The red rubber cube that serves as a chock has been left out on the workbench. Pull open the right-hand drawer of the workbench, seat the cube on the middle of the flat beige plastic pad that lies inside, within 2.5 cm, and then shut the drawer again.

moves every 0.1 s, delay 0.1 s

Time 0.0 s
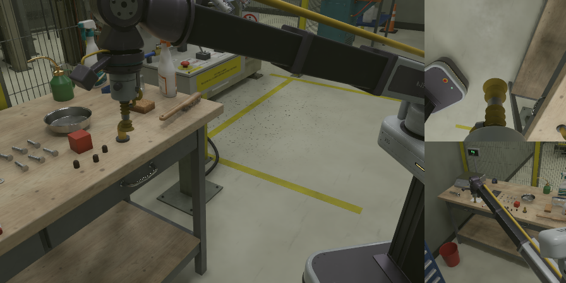C529 R466568382497599489400498510040e488528398

hold
R500506505501498503500
R500515512503494507500
R500527520505490511500
R499537527508486515500
R499544532510483517500
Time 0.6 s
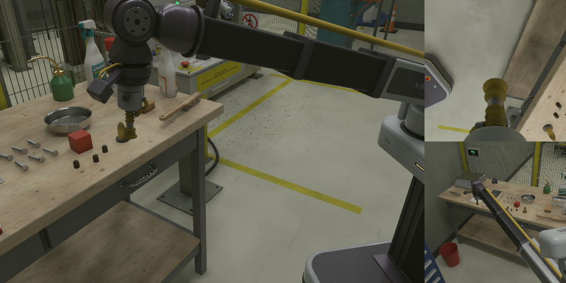C529 R465576387488599493401487500040e492533401

R500546534511482516500
R500546534512483514500
R499546534513483513500
R499546535515483511500
R499547535516483509500
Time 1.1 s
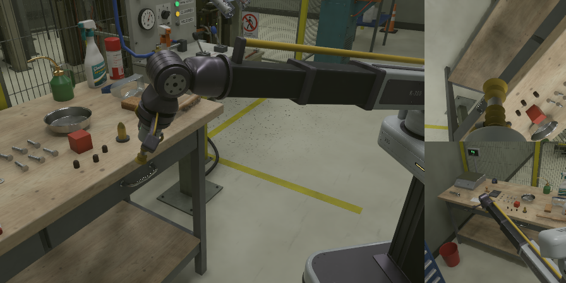C529 R465599404463593505412467466040e504556411

R500547534517484507500
R500547534518484506500
R500546534519485504500
R499546535521486502500
R499545534522487501500
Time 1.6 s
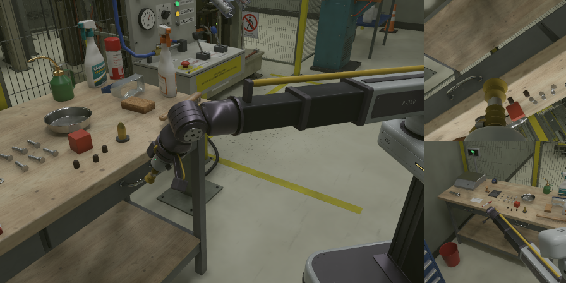C529 R464622422450584520430474434040e511581421

R499543532522488500500
R500536526519490499500
R500527519515493499500
R500516511509496499500
R500507505
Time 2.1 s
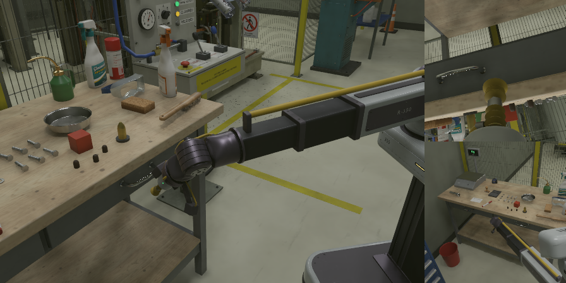C529 R464641435445575537443498418040e513602427

hold
hold
R496503503502500503500
R492508506505500506500
R487514509507500510500
R484517511509500513500
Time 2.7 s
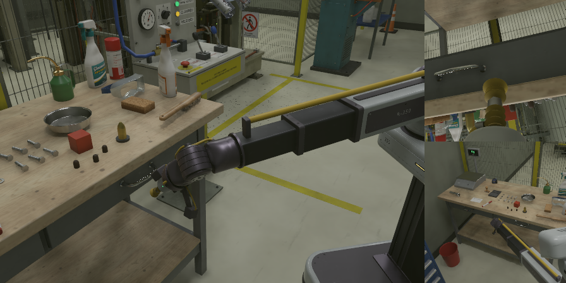C529 R462643437442571540444500417040e513607427

R483519512510500515500
R482519513511500516500
R481519513511500516500
R480520513511500515500
R479520514511500515500
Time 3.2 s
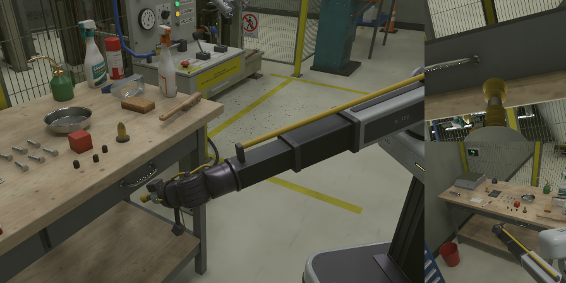C529 R453652443427546550444500417040e511625428

R477519517511500516500
R473517520511500516500
R468515522510500515500
R464513525510500514500
R464509525508500512500
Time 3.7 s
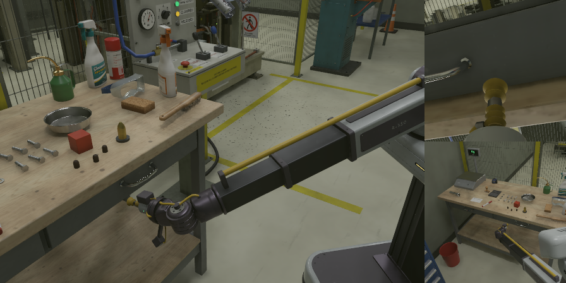C529 R441661452419516556443500418040e502646432

R471505522506500508500
R479501515503500505500
R489500508
hold
hold
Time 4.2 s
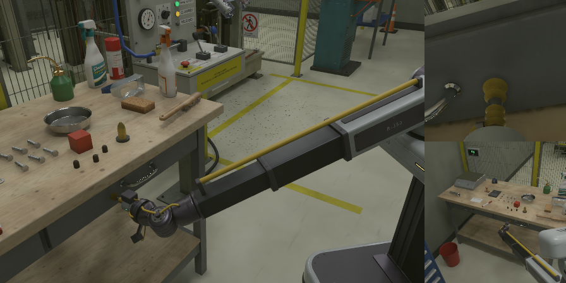C529 R427664460418500557443499418040e490656439

hold
R499500501501500500460
R497500502
R496500503
R495500504
R495500504
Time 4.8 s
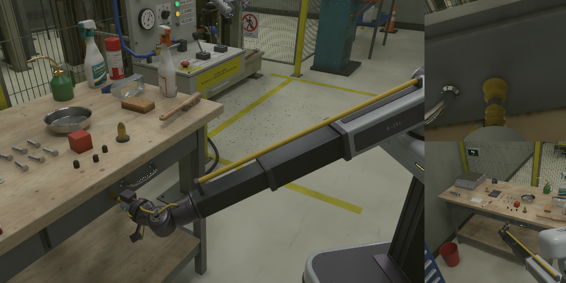C529 R427664461418499557443500418000e489656440

R495500504
R495500504
R495500504
R495500504
R501500499
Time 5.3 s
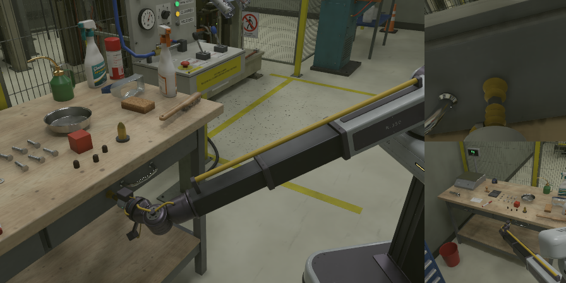C529 R424664463418500557443500418000e486656442

hold
hold
R501500499
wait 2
R502500499
R505500496
R510500493
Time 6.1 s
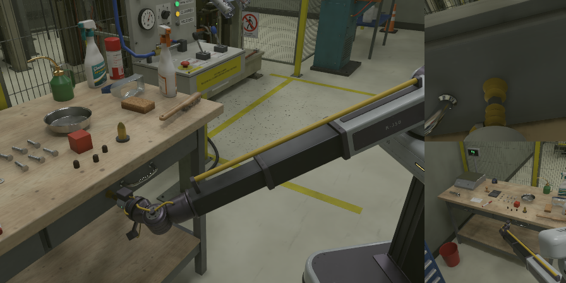C529 R424664463417500556444500417000e486656442

R517500488
R523500484
R533500476
R539499470499501499500
R542499467
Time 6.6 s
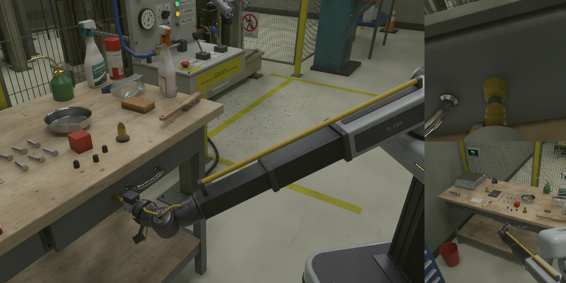C529 R431664459418500557443500418000e493656438

R542499467500499500500
R543499468500497500500
R544499469500496500500
R545499470
R545499470500498500500
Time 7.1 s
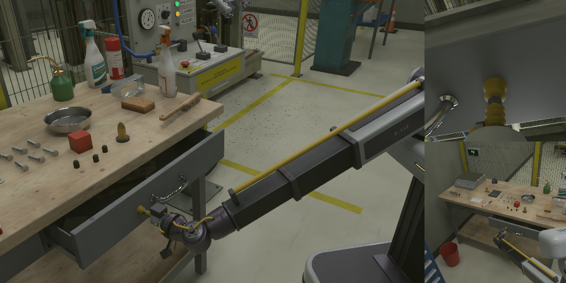C529 R452664444416500555445500416000e514655427

R545498470
R544498471
R544498472
R544498473
R545498474
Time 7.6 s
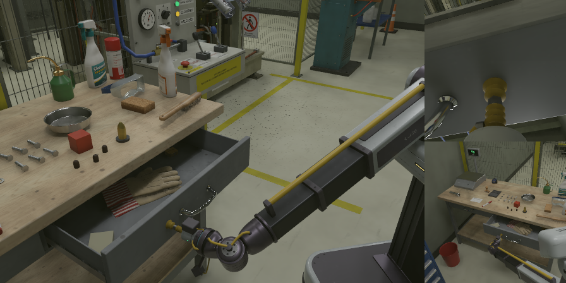C529 R474664429416500554446500416000e535654415

R544498474501501501500
R541499475501502501500
R536500477501503501500
R527500482501503501500
R519500488
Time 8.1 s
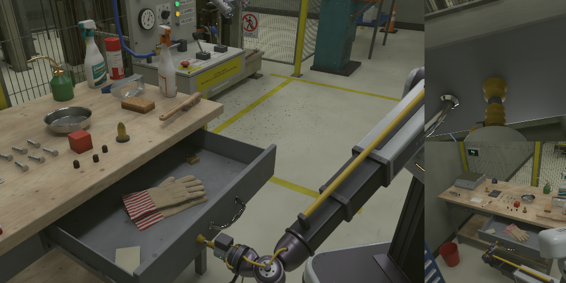C529 R494664416417499556444500417000e552654403

R510500494
hold
hold
hold
R501500500500500500530
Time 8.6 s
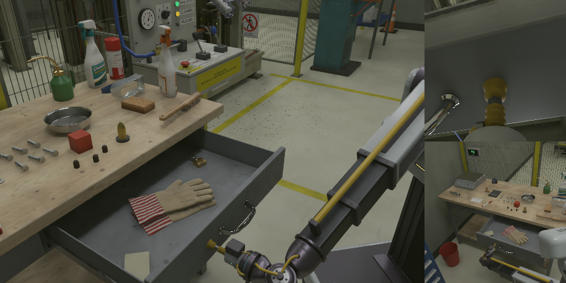C529 R499664413418499557443500418000e556654400

hold
hold
hold
hold
hold
hold
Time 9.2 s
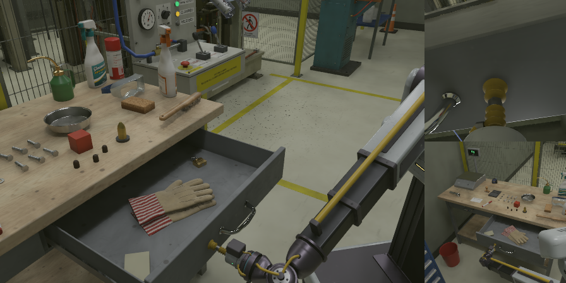C529 R499664413418499557443500418040e556654400

hold
R505498497499500499500
R514494490498500497500
R519484487496500493500
R517470488492500489500
R510458494490500485500
R502452499488500483500
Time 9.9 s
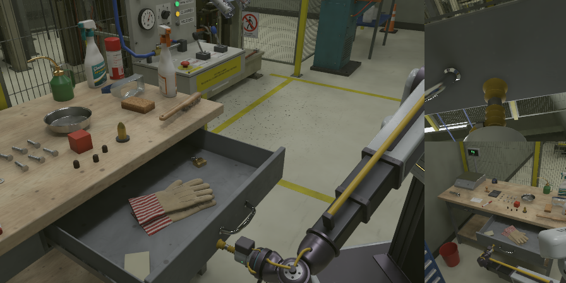C529 R505658409418509557443500418040e562644397

R494452504488499483500
R488451508488498483500
R482453514489497483500
R474455519490495484500
R467461525491493485500
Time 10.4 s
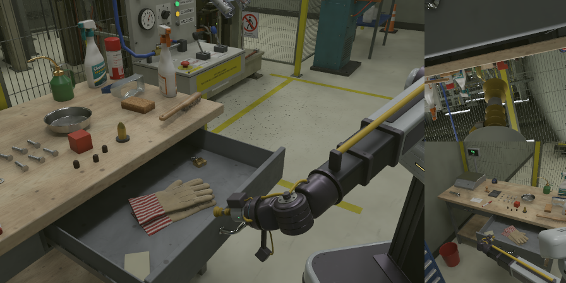C529 R502634411425544549445500416040e557609403

R461468529493491487500
R457476532495490490500
R454481534496490492500
R454483535496490492500
R454484535496490492500
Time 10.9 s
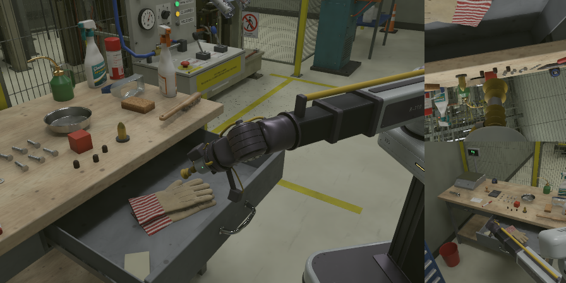C529 R482618426431565532458501409040e537588422

R453484535496489492500
R453486535496490492500
R453487535497490491500
R453489535497490490500
R453490535498490489500
